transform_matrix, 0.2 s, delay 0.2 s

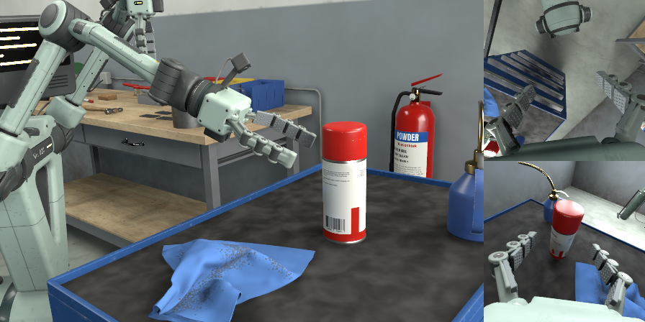R 687 -466 137, 82 -37 -43, -41 -91 0, 104. L 406 -36 244, 0 0 -100, 0 100 0, 116. Camera 576 -1196 331, 3 96 -27, 100 -4 -6
right matrix: 0.392 -0.411 0.823 0.687 -0.178 -0.912 -0.370 -0.466 0.903 -0.001 -0.430 0.137; gripper: 0.104
left matrix: -1.000 -0.001 -0.001 0.406 -0.001 1.000 -0.001 -0.036 0.001 -0.001 -1.000 0.244; gripper: 0.116

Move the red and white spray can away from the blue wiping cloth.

right matrix: 0.391 -0.407 0.825 0.702 -0.174 -0.913 -0.368 -0.473 0.904 0.000 -0.428 0.130
left matrix: -1.000 -0.001 -0.001 0.406 -0.001 1.000 -0.001 -0.036 0.001 -0.001 -1.000 0.245
